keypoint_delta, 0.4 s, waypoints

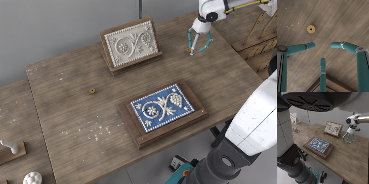R 294 913 855, 0 100 -1, 53 -1 -85, 48, tips 0 -30 200, 26 15 200, -26 16 199. Base. Camera 997, 0 84 55, 100 0 0

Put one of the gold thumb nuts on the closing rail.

R489528564503499497498500505t500500500i500500500m500500500 B500500500
